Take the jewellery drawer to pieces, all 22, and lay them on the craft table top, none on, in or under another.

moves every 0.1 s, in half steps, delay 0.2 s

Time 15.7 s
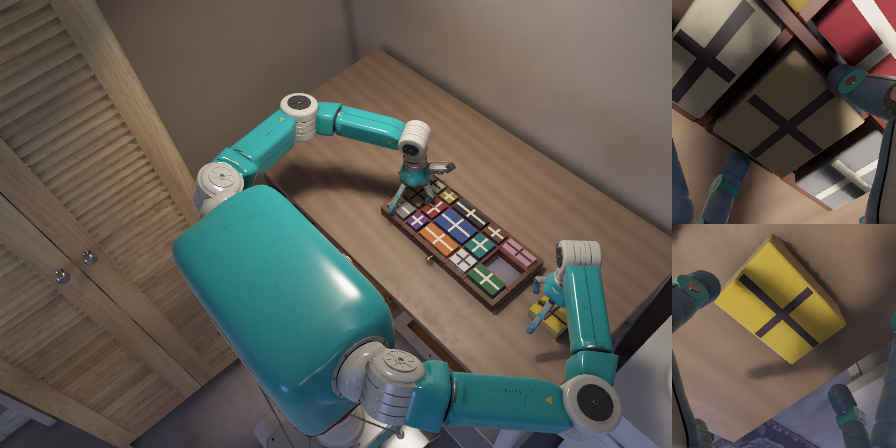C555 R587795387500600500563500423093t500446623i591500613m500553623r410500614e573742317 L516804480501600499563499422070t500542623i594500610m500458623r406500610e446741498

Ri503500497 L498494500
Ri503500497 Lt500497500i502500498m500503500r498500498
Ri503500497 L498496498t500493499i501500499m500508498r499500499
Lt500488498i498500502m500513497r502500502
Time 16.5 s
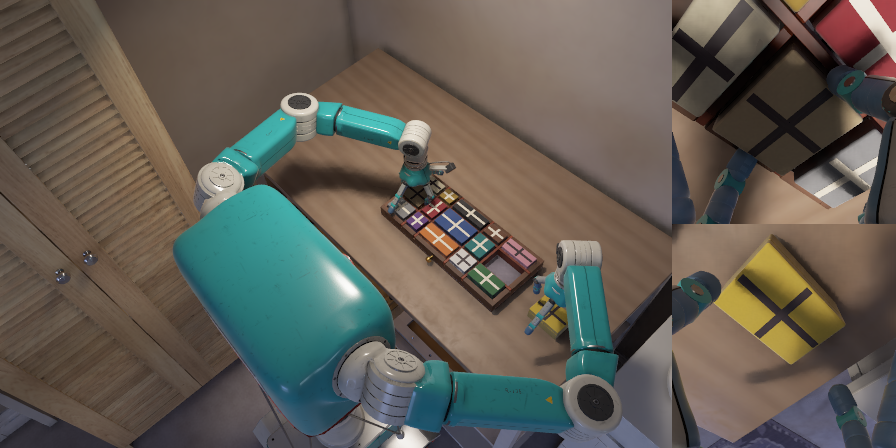C555 R588795387500600500563500423093t500447623i592500612m500553623r404500608e573742317 L516804480501600500563499422061t500540623i591500613m500466622r409500613e446741498

R494498506500496500500t500512500m500489500 L498486500i494500504r506500504
R491498514500490500500 L498474500
R483498531500480498500t500509500m500489500 L498454500
R474496545500472500500m500488500 L498440500
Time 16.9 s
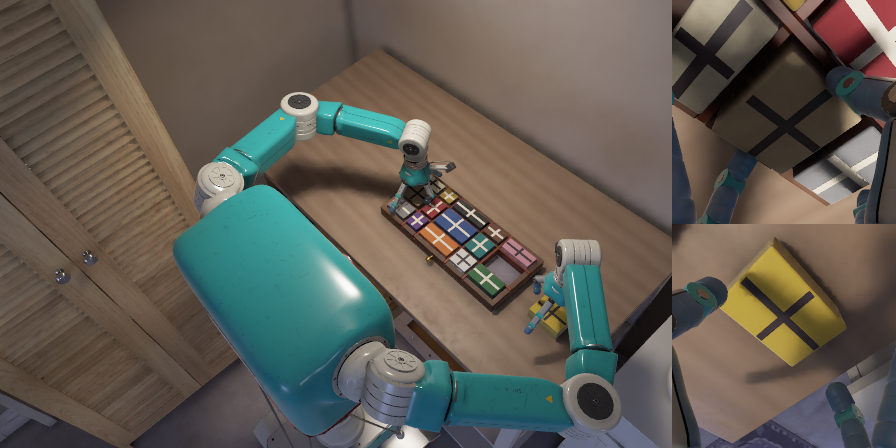C555 R587795388499600500565500424081t500453623i592500612m500548623r404500608e573742317 L516802480501600500563499422061t500540623i584500618m500466622r416500618e446740498

R465496560500462500500t500508500m500488500 L496444504i498500501r502500501
R459496572500456500500t500511500m500488500 L493456512
R458496576500452500500t500512500e493498574 L485472531
R458498578500452500500t500507500m500494500e489494575 L476484549i498500501m500517496r502500501
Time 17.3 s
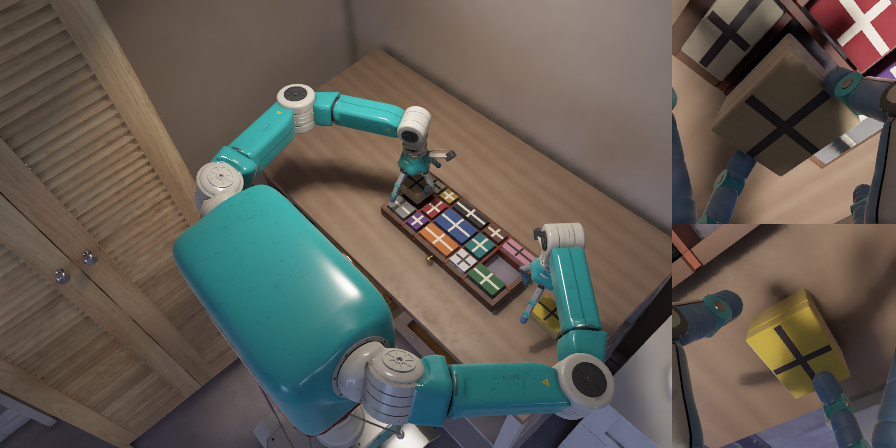C555 R581795400500600500582500442059t500462623i592500612m500535624r404500608e573743326 L516792481501600500563499422061t500539623i581500620m500465622r419500620e446735499

R458498578502452500500t500505500m500496500 L465494572
R458496578502452500500t500502499m500495498 L458496590
R460496578500452498500t500506498i502500498m500490496r503500503 L455498600
R460496578500452498500t500502500i504500497m500497499r500500501 L453496602500498500500
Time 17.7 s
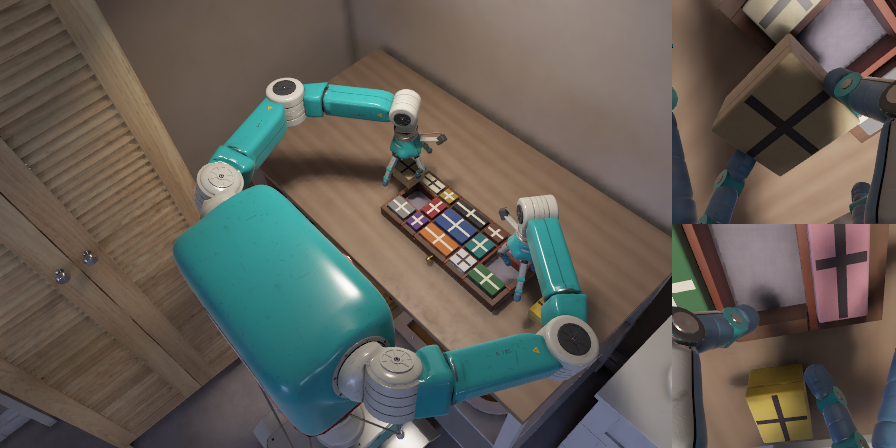C555 R572795417499600500597500476042t500472623i592500612m500528624r404500608e570742343 L510789494501600500563499422061t500539623i579500620m500464623r421500620e440732503

R458498578502450500500t500504499i503500498m500494498r502500502 L453494604
R458498578502452500500t500506498i500500499m500492497r503500503 L453496604502500500500
R458498578500452500500t500499501i503500497m500504502r499500499 L455498600
R460496576500452500500 L458498592
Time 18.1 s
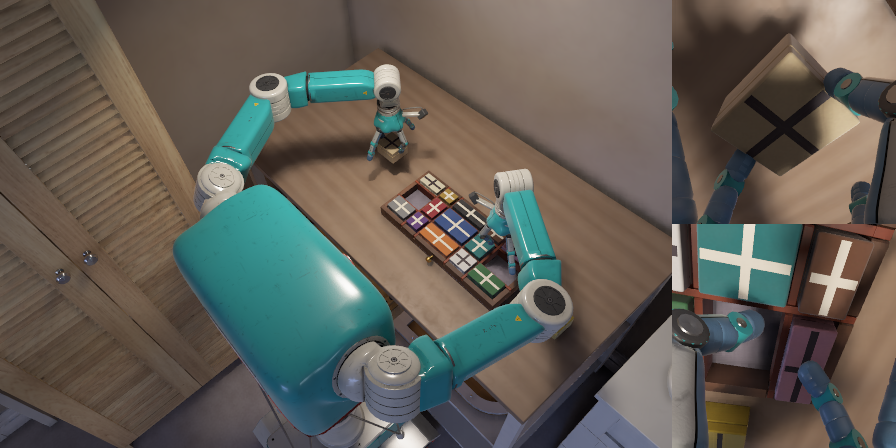C555 R564795435500600500599500513032t500476622i594500611m500521621r405500610e564741361 L500789518501600500564499423061t500539623i579500621m500464623r421500621e430731507

R461496572502454500500t500495502 L464502576
R465496566502458500500 L471508557
R470496553500466500500 L478522539
R476498541500474498500 L487536525
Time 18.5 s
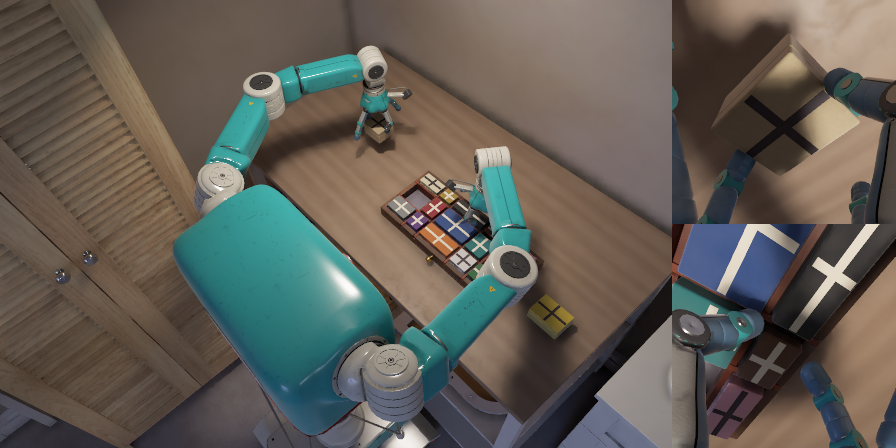C555 R555795452500600500588500547037t500475623i595500609m500525623r404500609e551739378 L492790537501600500563500423061t500538623i579500621m500464623r421500621e426730508

R483512529502482498500 L494550510
R491524514502490500500 L498556502
R494516506500496500500 L498546498
R498504500500498500500 L500530498
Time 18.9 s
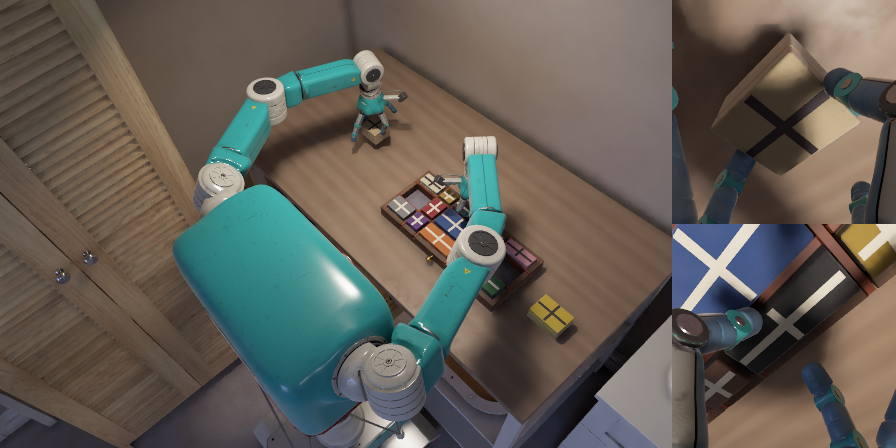C555 R551798461500600500579500562038t500474623i596500609m500526623r404500609e539737389 L490800542501600500563500423061t500538623i579500621m500464623r421500621e427734507

L498512498
hold
hold
R498496500
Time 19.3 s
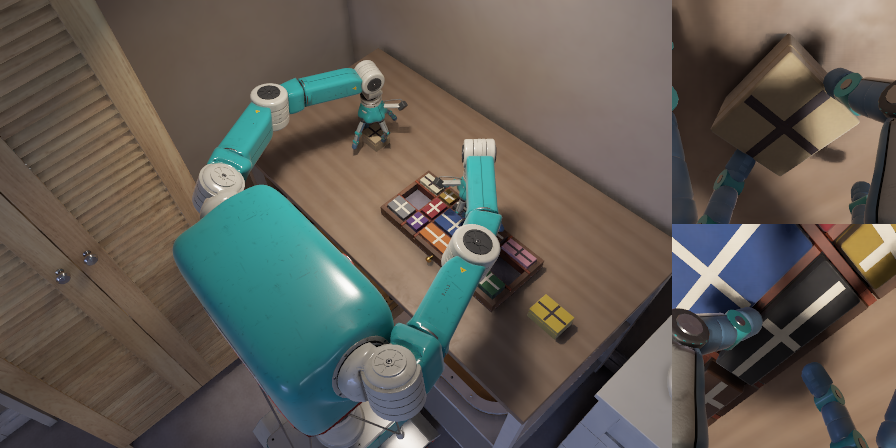C555 R551799461500600500578500563038t500474623i596500609m500526623r404500609e536738390 L490806541501600500563500423061t500538623i579500621m500464623r421500621e428738506

hold
hold
R500506500 L500498500t500491498i499500500m500513496r501500500
R504514502 Lt500497499m500505499
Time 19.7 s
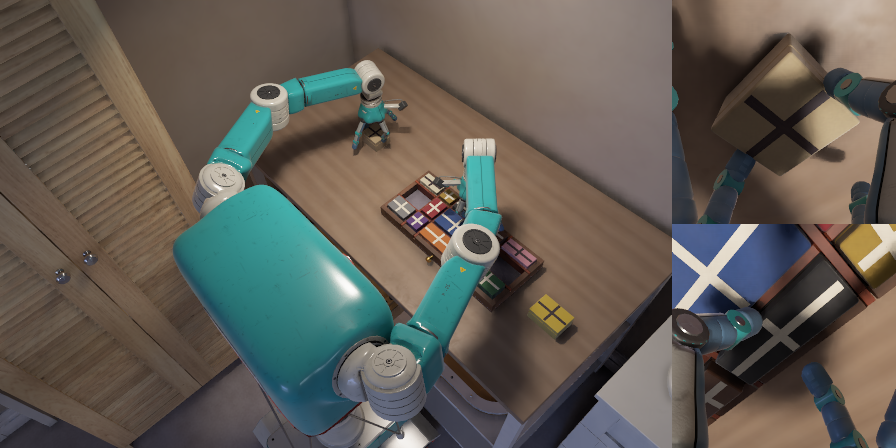C555 R551799461500600500578500563038t500474623i596500609m500526623r404500609e536738391 L490806541501600501563500423061t500538623i579500621m500464623r421500621e428738506

R502516502 Lt500501500i501500500m500499500r499500500
R500514500 L498492498t500502500i501500500m500498500r499500500
R500512500 L498476498t500503500m500497500
R502514500 L500460498t500504500m500496500
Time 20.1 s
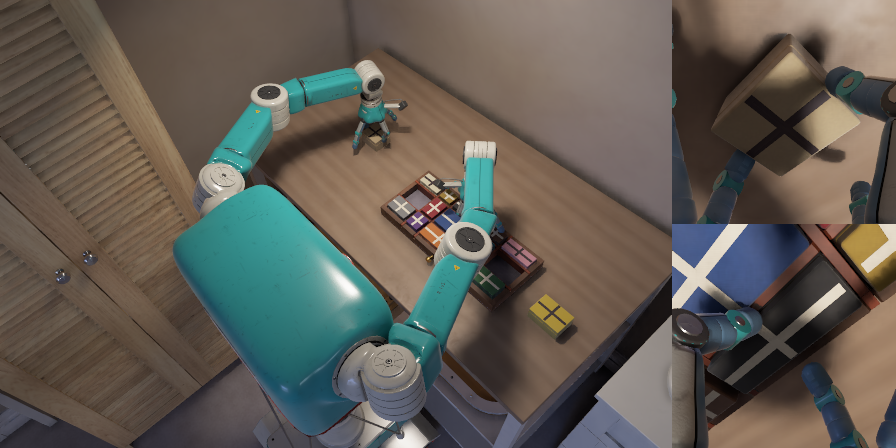C555 R551802462500600500578500563038t500474623i596500609m500526623r404500609e533738392 L490806542501600501563500423064t500540623i579500620m500463623r421500620e428738506

L500452500t500505500i508500495m500492500r492500495
R500506498t500500501 L498454500i512500492r488500492
L500470500i512500492r488500492
Li510500492r490500492
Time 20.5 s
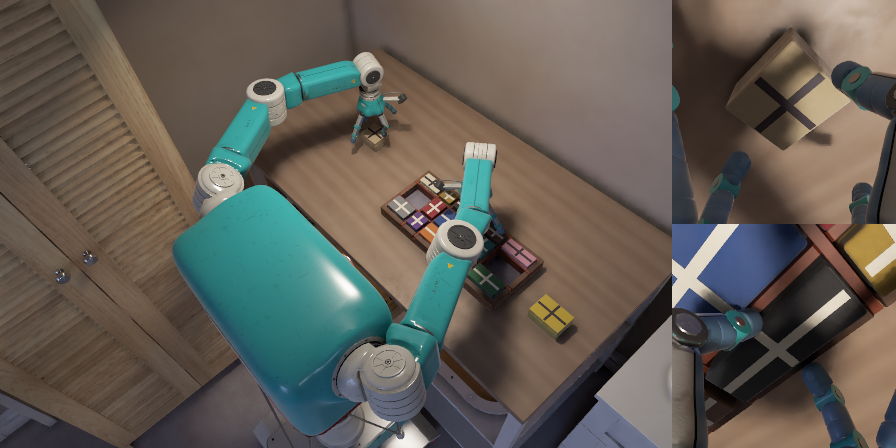C555 R552804462500600500578500563038t500474622i596500609m500526623r404500609e529738394 L490798541501600501563500423074t500544623i582500619m500458623r418500619e427735507

R502506500500502498500 Li507500494r493500494
hold
Rt500498502 Li502500498r498500498
Rt500498501m500496500
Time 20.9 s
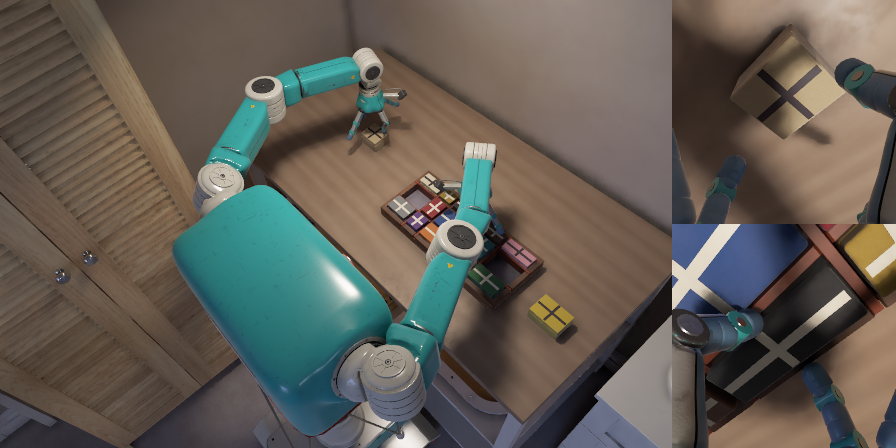C555 R551804462500600499578501563038t500475623i596500609m500526623r404500609e529738394 L490796541501600501563500423078t500546623i592500612m500454623r408500612e426733507

R500502500t500499501m500495500
R500498498t500499500m500495500 Li502500498r498500498
Rm500494500 Li502500498r498500498
Rm500495500
Rm500494500 Li503500497r497500497
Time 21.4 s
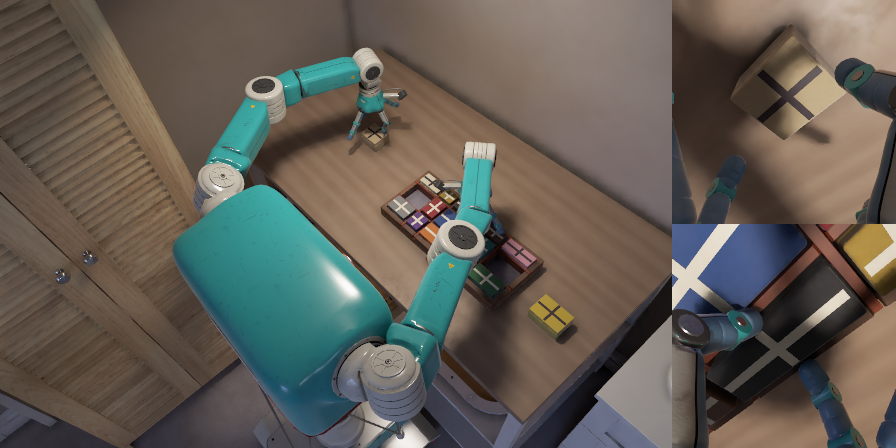C555 R552803462500600499578501563034t500474623i596500609m500522623r404500609e531738393 L490796542501600500563500423078t500546623i591500613m500454623r409500613e426733507

Rm500494499
Rt500503499m500495497
Rt500508497i497500503m500489494r503500502
R498498498t500512495i495500504m500484491r505500504 L500496498500498500500t500496500i507500494m500504500r493500494
R498488498r505500504 L502496492500496500500t500488500m500512500
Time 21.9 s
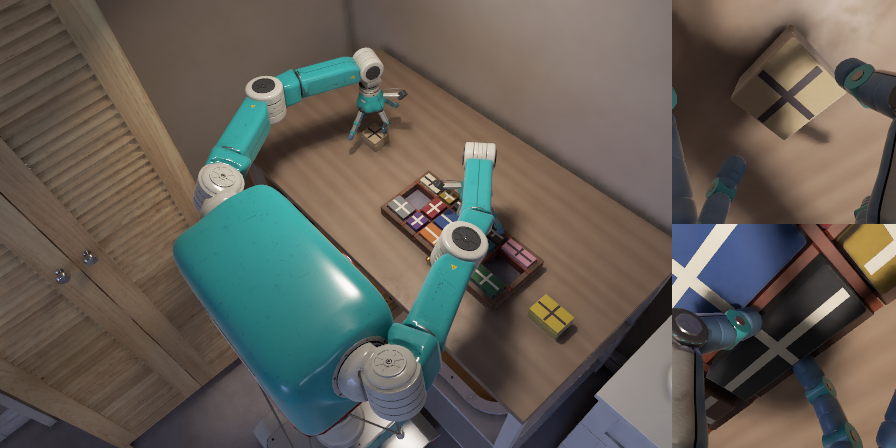C555 R552803462500600500578500562030t500474623i596500609m500517624r404500609e531738393 L490796542501600500563500423078t500546623i590500614m500454623r410500614e426733507

R498476498i495500504r505500504 L505498482500492500500t500488500i506500495m500512500r494500495
R498456498t500511496i495500504r505500504 L510498465500486500500t500492500m500508500
R498440498i494500504r506500504 L518496449500478500500t500496499i502500498m500506499r498500498
R498442492i494500504r506500504 L525496431500470500500t500497500m500503500
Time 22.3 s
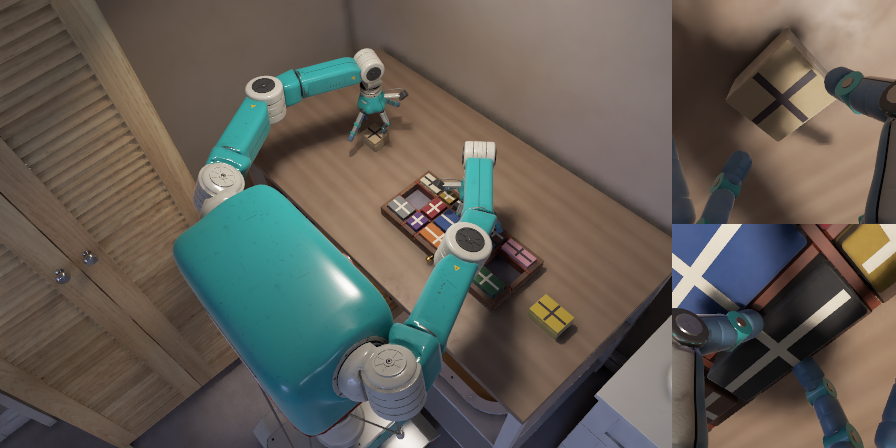C555 R552802462500600500578500562029t500475622i591500613m500517623r409500613e533738392 L491796540501600500566500425061t500537623i594500611m500462623r406500611e426733507

R495456484i494500504r506500504e539482478 L530498418500464500500m500504500
R490474466i494500503r506500503e558492457 L532498414500460500500t500493499i497500502m500509498r503500502
R487486447i494500503r506500503e569510443 L532498412500460500500t500499500i501500500m500502500r499500500
R484494425e575520428 L532498414498462500500m500499500
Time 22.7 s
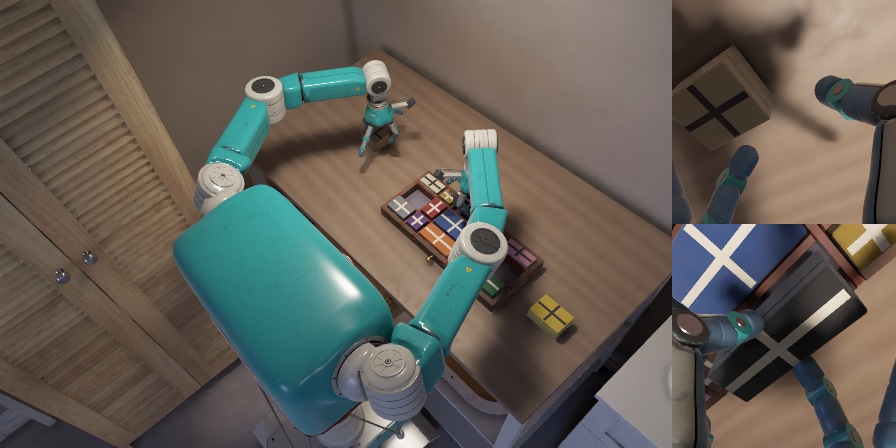C555 R551791460500600500578500562029t500475622i585500617m500517623r415500617e541734388 L496796526500600501581500441052t500532623i596500609m500467623r404500609e426733507

R480494411i495500502r505500503 L532496418498464500500
R473496397 L530496418500462500500m500498501
R471496391500498502500 L530496415500462500500
R473498387 L532496412500460500500
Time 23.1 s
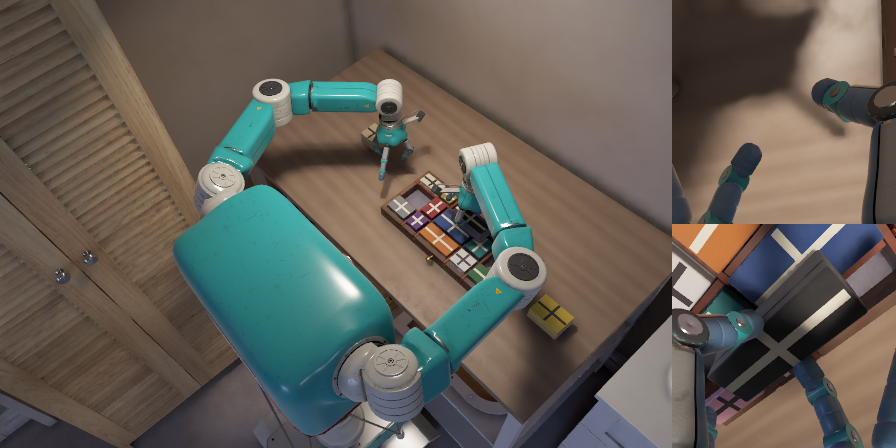C555 R548789445501600500578499562029t500475622i579500620m500517623r421500620e557737373 L503796507500600500594500466048t500531623i596500609m500470622r404500609e431735506

R473498387 L532496412500460500500
R473498387 L532498412500460500500
R473498387 L530498413500460498500
R473498391e520500419 L532496412500460498500
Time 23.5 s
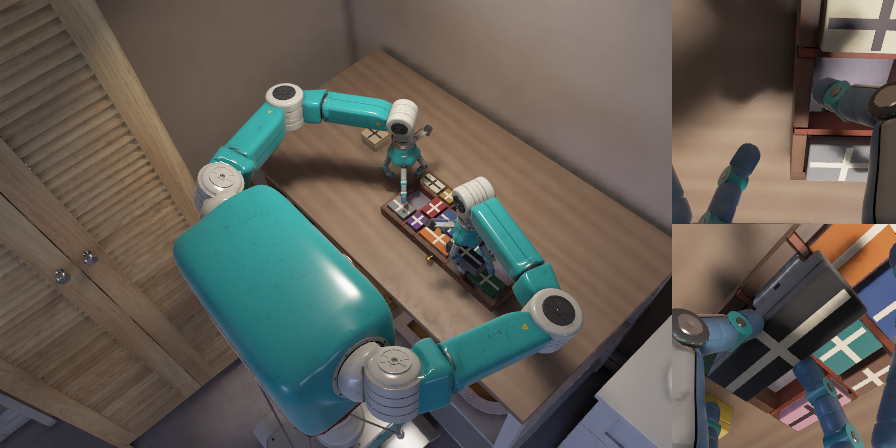C555 R542789421500600500578499563029t500475622i576500621m500517623r424500622e567741353 L510796488500600501600500496049t500531623i596500609m500469623r404500609e439737502

R473498399e516496423 L532496412500460500500
R478500415 L532498412500462500500
R483504431 L534500414500462500500
R488516451 L532496418500462500500
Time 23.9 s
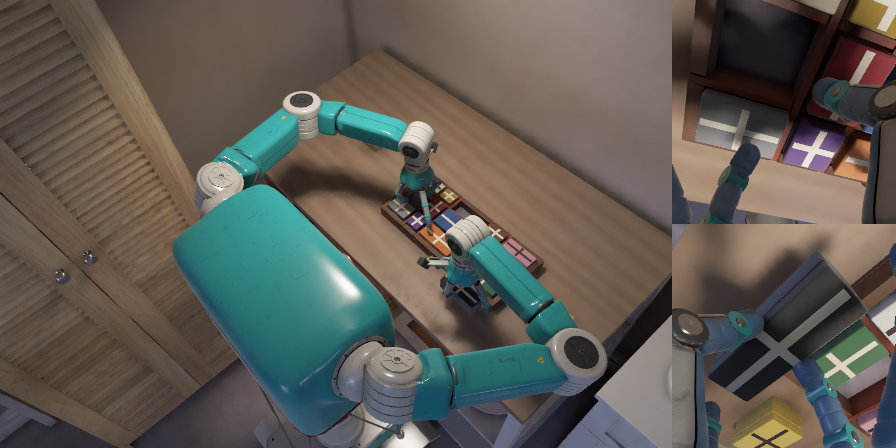C555 R536789397500600500578499563029t500475622i576500621m500517623r424500622e572741334 L517795468500600501597500526049t500531623i596500609m500469623r404500609e450739496

R493532468 L527496425500464500500
R495546484 L521496437500470500500
R498556494 L518496449500478500500
R498548498 L512508465500486500500
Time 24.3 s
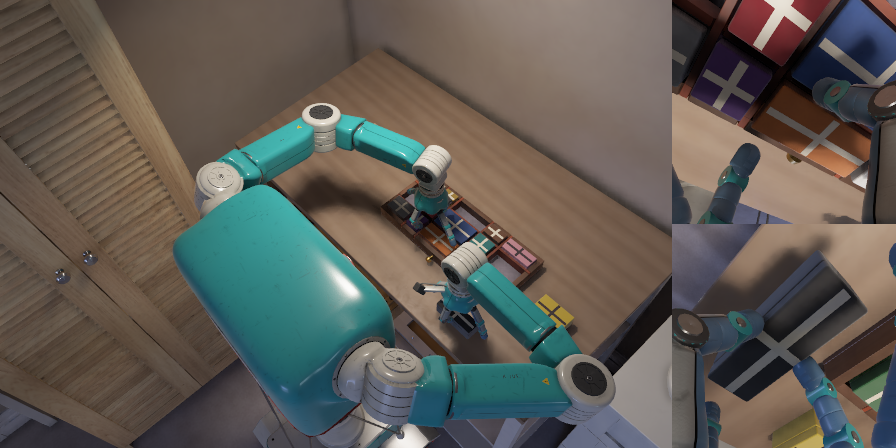C555 R533794385500600500578500563029t500475622i576500621m500517623r424500622e572744324 L524796450500600501585500552049t500531623i596500609m500469623r404500609e462741486

R498532498 L507522478500490498500
R498514500 L501518488
hold
L498498500500500500500
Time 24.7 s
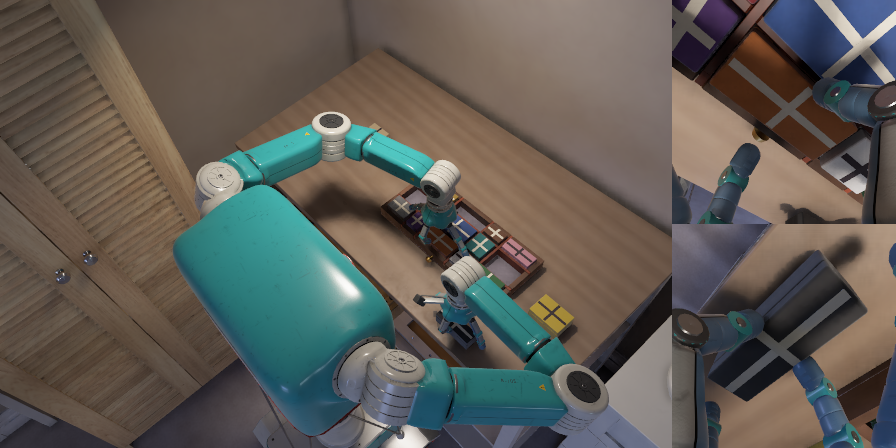C555 R533805384500600500578500563029t500475622i576500621m500517623r424500622e571750323 L527798442500600501578500563049t500531623i596500609m500469623r404500609e466743481

L498496500
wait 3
L500494500
hold
hold
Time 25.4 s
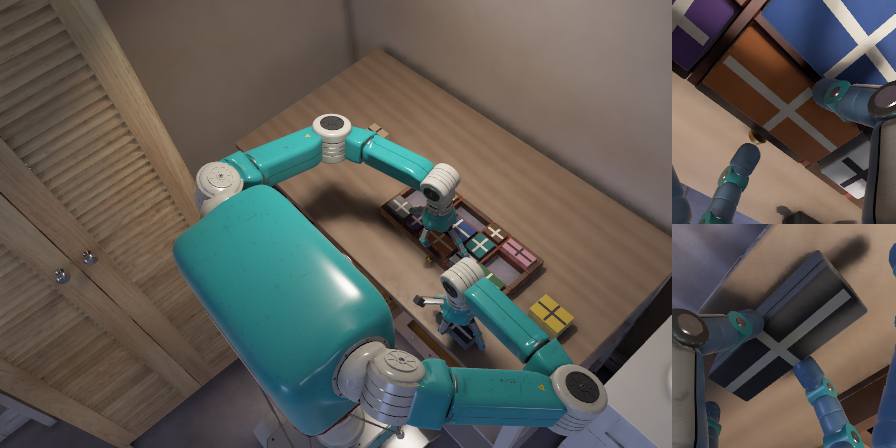C555 R533805385500600500578500563029t500475622i576500621m500517623r424500622e571750323 L527799442500600500578500563049t500531623i596500609m500469623r404500609e466744481

hold
R498498498t500507498m500490496 L500506492
Rt500501500m500498500 L499514488500498500500
Rt500499500m500501500 L490514498
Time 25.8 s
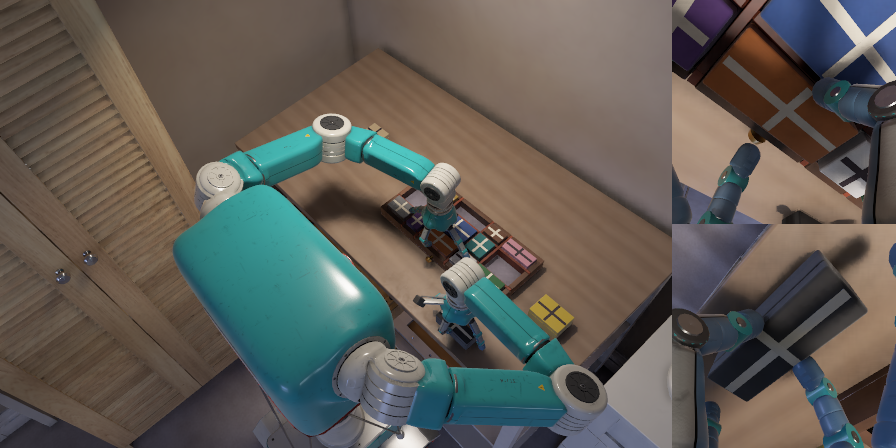C555 R533805385500600500578500563029t500475622i576500621m500517623r424500622e571750323 L528799442500600500578500563049t500531623i596500609m500469623r404500609e466744481

R500492500t500497500m500502500 L484506511
R500476498t500496500m500503499 L496504500
R500460498t500494500i504500498m500509499r496500498 L507506488
R500456498t500494500i510500495m500512500r489500494 L500506494t500501501
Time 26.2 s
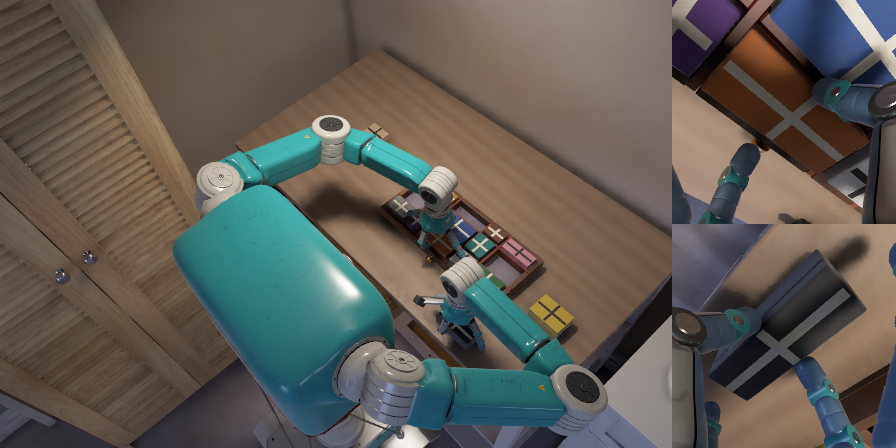C555 R533804385500600500578500563034t500473623i576500621m500519624r424500622e571750323 L526802442500600501577500564049t500531623i596500609m500469623r404500609e465745481

R498456500t500498500i515500491m500510500r486500491 L488506507
R498472500t500501500i514500491r486500491 L494504502
Rr490500493 L506504492
R500496498i506500496r492500494 L504504492t500499500
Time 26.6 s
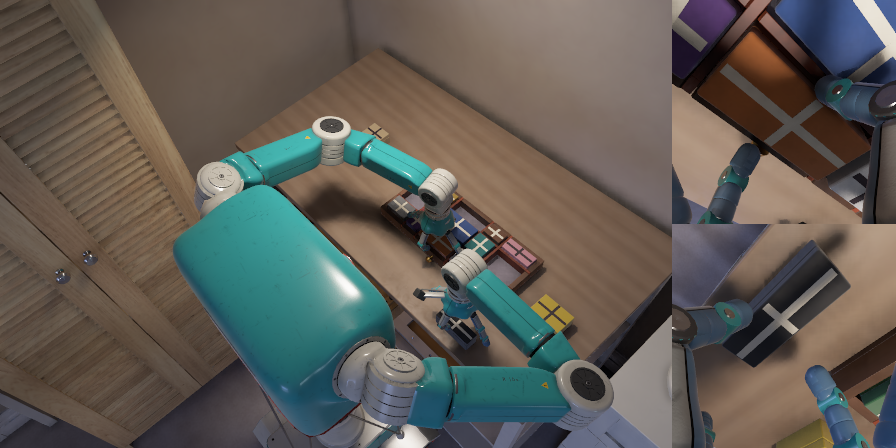C555 R533796385500600500578500563049t500467623i586500616m500530623r414500616e572745323 L526804442500600500577499564051t500533623i596500609m500469623r404500609e465746481

Ri504500497 L498504498
Ri503500497 L496504500
Ri502500498
Rr499500499
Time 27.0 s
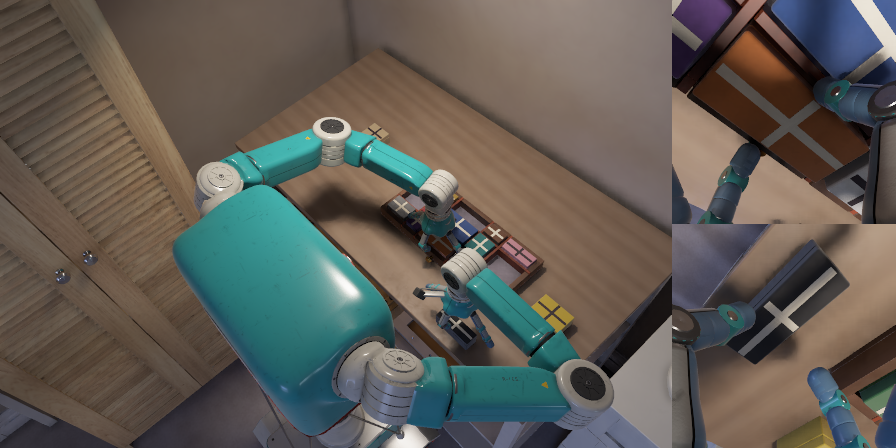C555 R533796384500600500578500563049t500469623i594500610m500531623r405500610e572745323 L527804441501600501577499564050t500532623i596500609m500469623r404500609e466746480

hold
Lm500504500
Rr499500499 L498500500m500505500
L498496500m500505500
Rr498500498 Lm500505500
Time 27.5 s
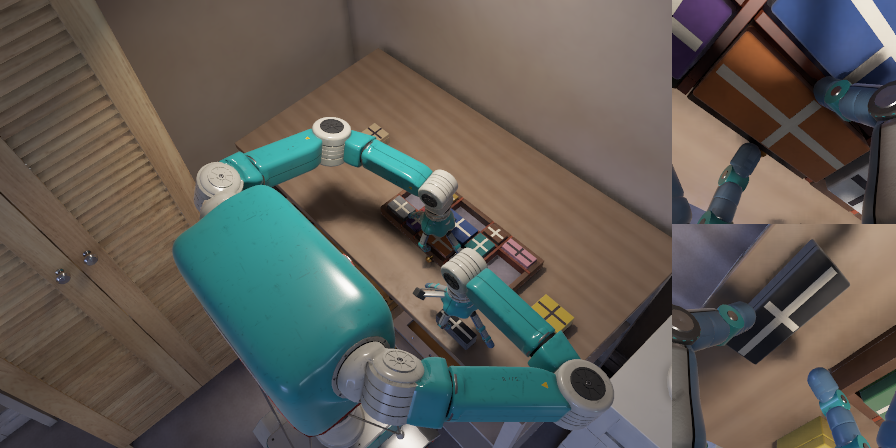C555 R533796384500600500578500563049t500469623i596500608m500531623r405500610e572745323 L527804441501600501577499564048t500532623i596500609m500470623r404500609e465746480

Lm500505500
Lm500505500
Lm500505500
Lm500505500
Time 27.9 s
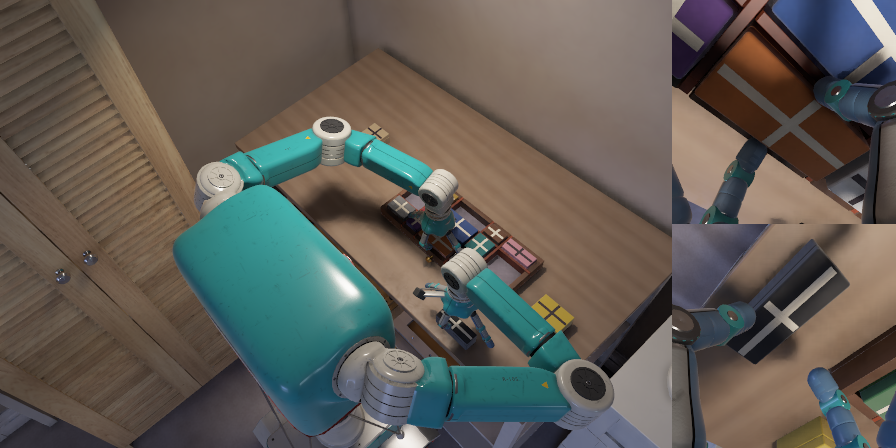C555 R533796384500600500578500563049t500469623i596500608m500531623r405500610e572745323 L527804441500600501577499564043t500532623i596500609m500476623r404500609e466746480

Lt500495499i500500501m500506498r500500501
L500496500t500491497i496500503m500512494r504500503
L500488500t500486496i495500504m500517492r505500504
L502474500i493500506m500516492r507500506
R498496500 L500452500i495500504r505500504
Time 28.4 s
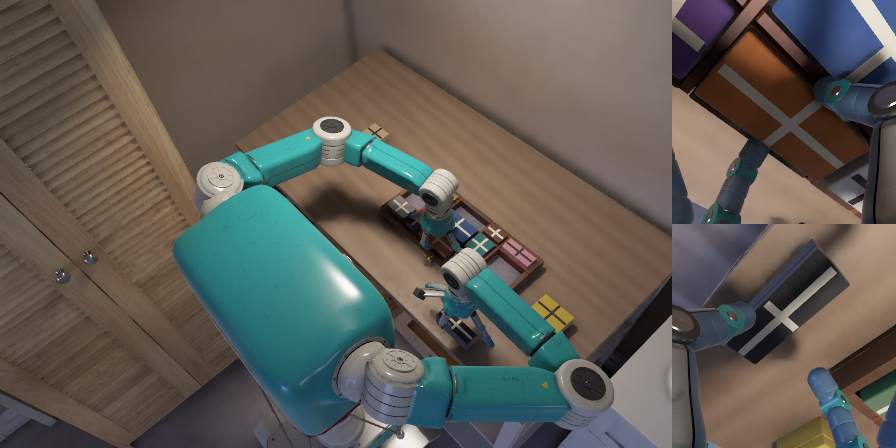C555 R533796384500600500578500563049t500469623i596500608m500531623r405500610e572745323 L527804441500600501577500564041t500532623i594500611m500478623r406500611e466746480

R500496500 L498440500t500487496i496500503m500517492r504500503
R504496504 L492442502
R508496510 L484454507
R517496521 L469472521e477498525
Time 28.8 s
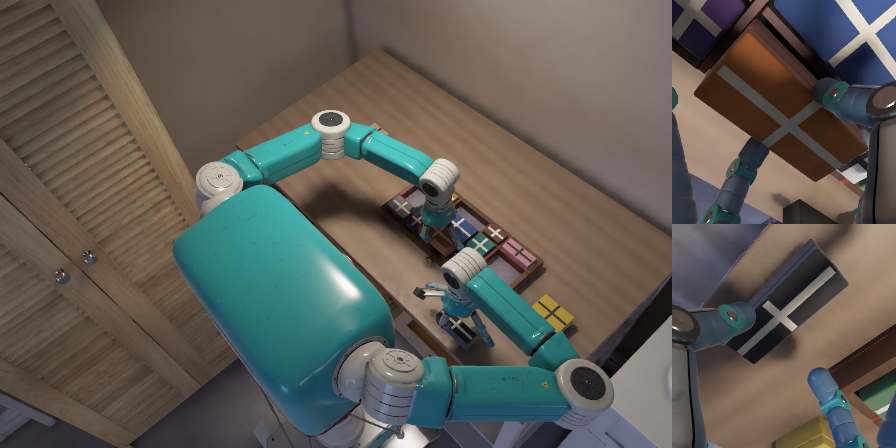C555 R533796385500600500578500563049t500469623i596500608m500531623r405500610e572745324 L527794442500600500577500564040t500531623i587500616m500478623r413500616e466742482

R530496533 L452486534
R540496544 L430494551
R546496552 L415496562
R549496556 L405498569
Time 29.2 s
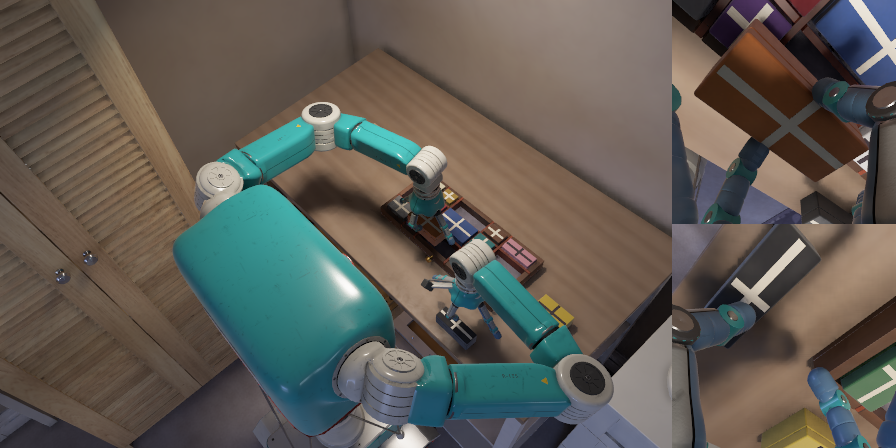C555 R539796390500600500578500563049t500469623i596500608m500531623r405500610e572744326 L518789448500600500577500564040t500531623i586500617m500478623r414500617e461740488

R549498556 L403498571
R549496554 L401496573
R548496552 L399494571
R549496554 L399494571
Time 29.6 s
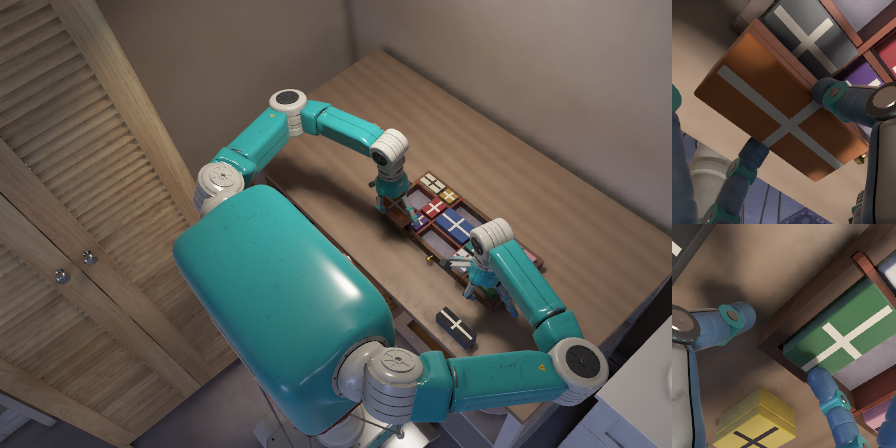C555 R550796403499600500578501563049t500469623i596500608m500531623r405500610e572743333 L498789464500600501577499564040t500531623i586500617m500478623r414500617e440740501

R549496554 L401494571
R549496554 L407496566
R549496554 L413498562
R546496550 L426500552
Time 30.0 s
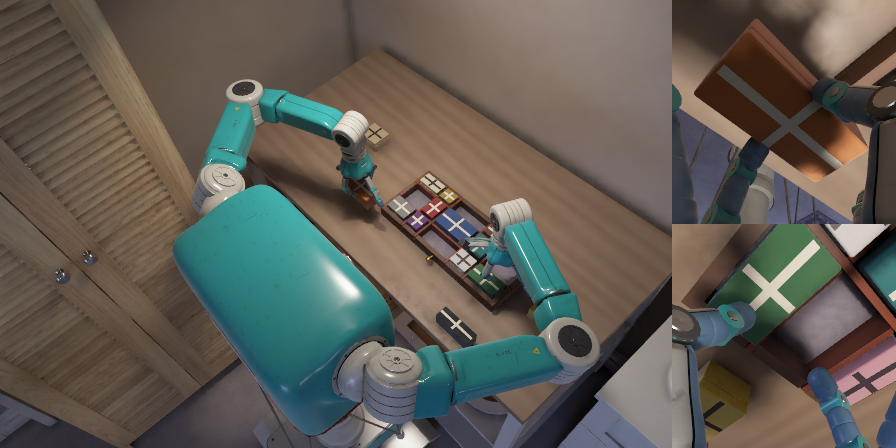C555 R562796415499600500578501563049t500469623i596500608m500531623r405500610e571742342 L476789480500600500577500564040t500531623i586500617m500478623r414500617e413736509

R542496546 L440506539
R534496536 L459520528
R527498529 L475536517
R519512519 L488550509
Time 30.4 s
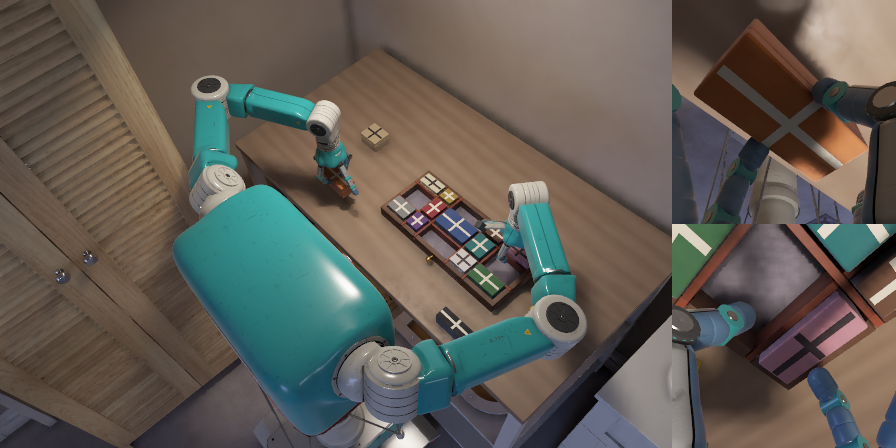C555 R572796426499600500578501563049t500469623i596500608m500531623r405500610e568741352 L461791490500600500577500564040t500531623i586500617m500478623r414500617e393730508

R513524511 L496554502
R504516506 L500544498
R500502500 L500530498
L498512498
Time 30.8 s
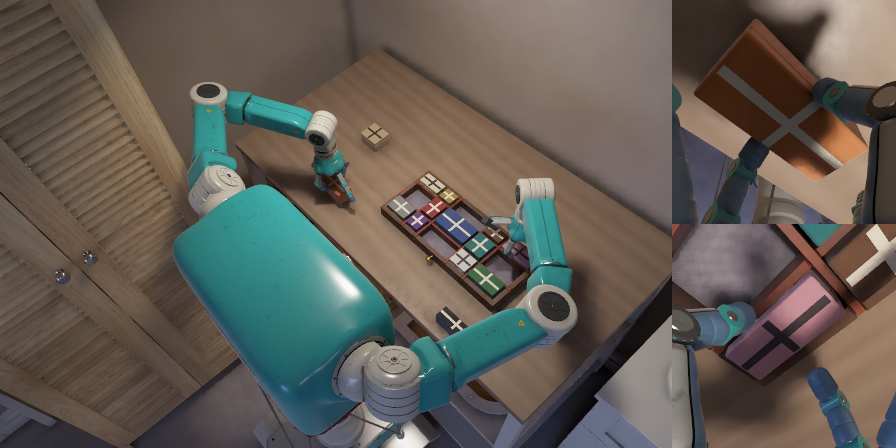C555 R576799430500600500578501563049t500469623i596500608m500531623r405500610e565742358 L459802492500600500577500564040t500531623i586500617m500478623r414500617e390733507

L498500498
hold
hold
R500512498t500508500m500492500e500500500 L500498500t500494498m500509496
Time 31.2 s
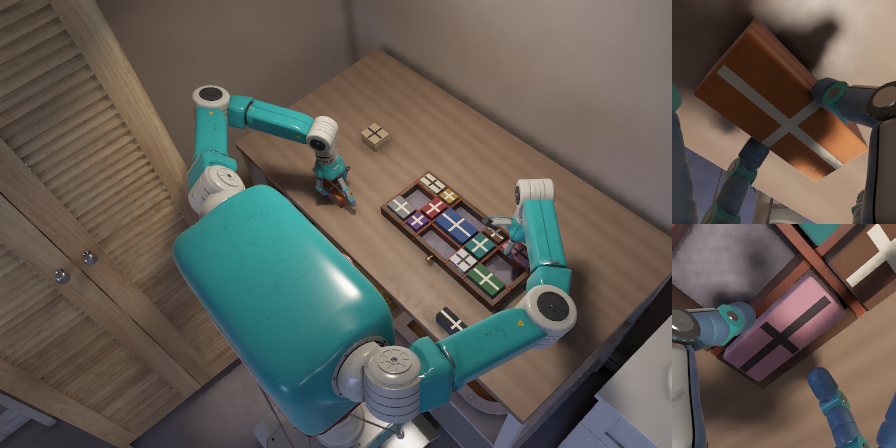C555 R576799430500600500578500563049t500469623i596500608m500531623r405500610e565742358 L459805492500600500577500564040t500531623i586500617m500478623r414500617e390736507

R500526494500502498500t500511500m500488500 Lt500499500m500501500
R500520496t500511500m500488500 L500496498t500502500m500499500
R498506498t500511500m500488500 L498492498t500503500m500498500
Rt500503500m500496499r499500499 L498476498t500504500m500497500
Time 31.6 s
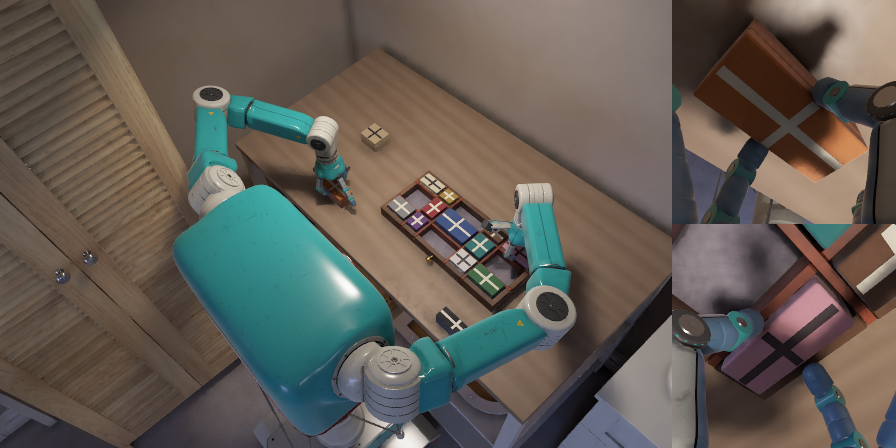C555 R576803429501600500578500562034t500477623i596500608m500524623r405500610e565743358 L460806492500600500577500564042t500531623i586500617m500476624r414500617e390736507

Rt500505497i498500502m500492496 L500460498t500508500i503500498m500488500r497500498
Rt500509494i496500504m500485491r503500502 L500452500t500506500i505500496m500488500r495500496
Rt500511494i495500504m500483491r505500504 L498454500t500502500i507500494r493500494
R498486500t500512495i495500504m500483492r506500505 L498470498t500498500i507500495r493500495
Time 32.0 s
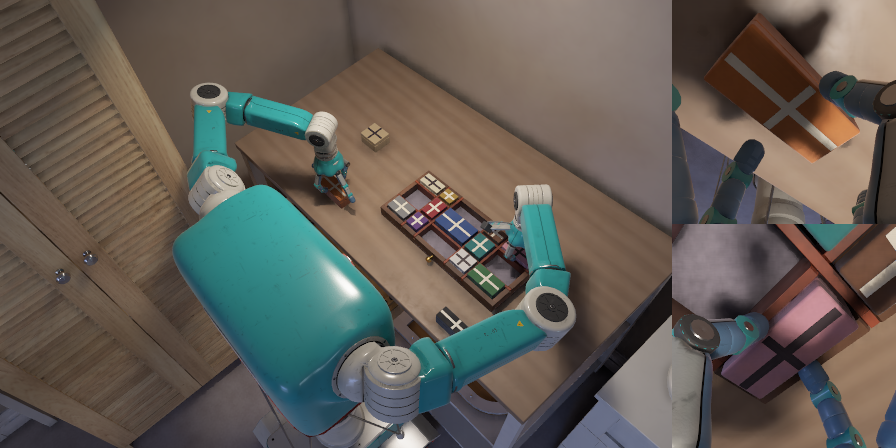C555 R576804429501600500578500562030t500479623i596500609m500522624r406500610e565743358 L460800492500600501577500564054t500537623i587500616m500470624r414500617e390734507

R498470500i495500504r504500503
R500452500i495500504r503500502
R498444498i494500504 L498496500i505500496r495500496
R494446498
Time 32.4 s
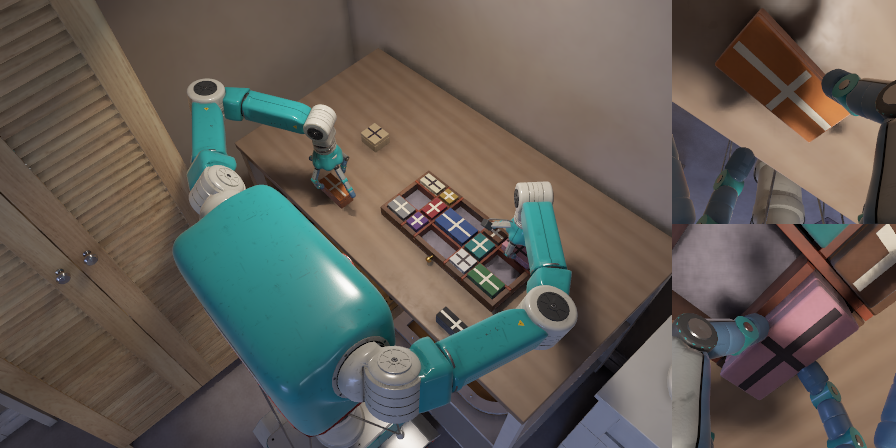C555 R576800429501600500578500562029t500479623i590500614m500521623r413500616e565742358 L459795492500600501577500564061t500537623i592500612m500463624r408500612e389731508

R484456499i494500504m500484493r502500501
R462472500i494500503r503500502
R440484501
R414492502i496500502r503500502
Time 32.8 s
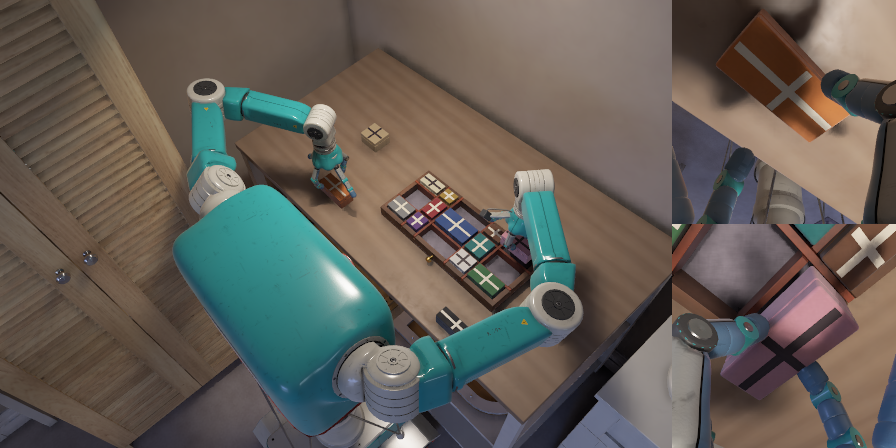C555 R573790429501600500578500562029t500479623i584500618m500521623r416500618e566737357 L459795492500600500577500564061t500537623i596500609m500463624r404500609e389731508

R392496503i496500502r501500501
R380498506500498502500e487508523
R376498508
R376496508i498500501r498500499
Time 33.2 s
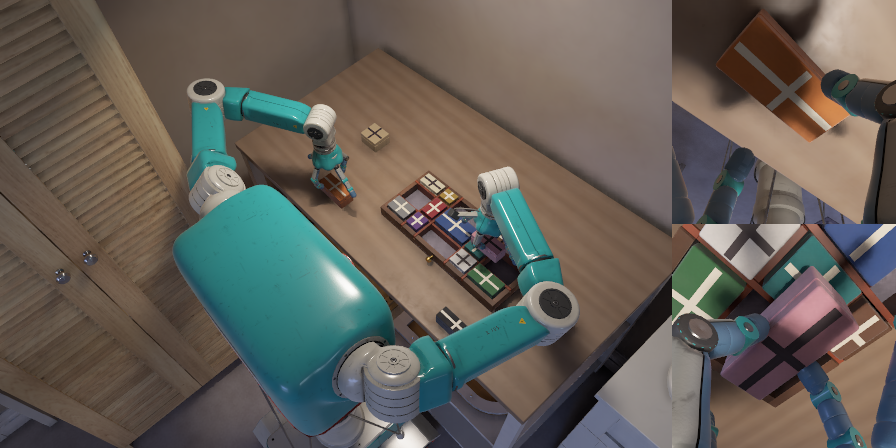C555 R553790430501600500578499563029t500479623i578500621m500521623r418500619e565739358 L459795492500600500577500564061t500537623i595500609m500463624r405500609e389731508

R376494506
R376496504
R378496506
R384496505
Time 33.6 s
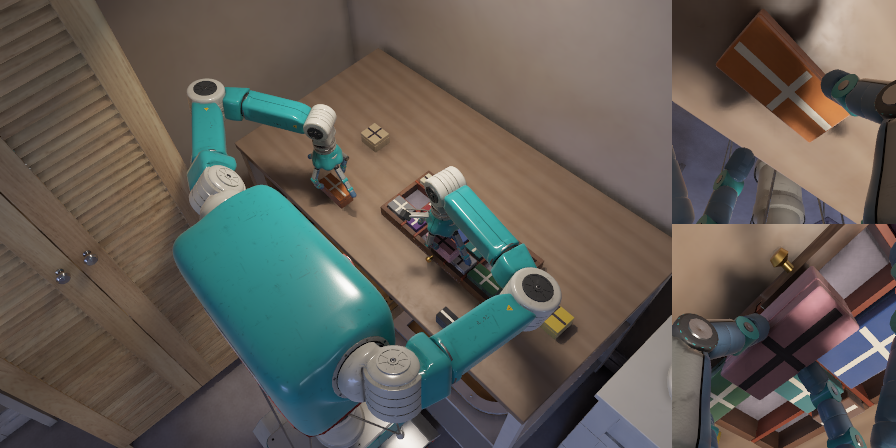C555 R526790432500600500578500563029t500479623i576500622m500521623r417500619e560741367 L459795492500600500577500564061t500537623i595500609m500463624r405500609e389731508

R390496505
R408500502500498500500
R428506501
R450520500
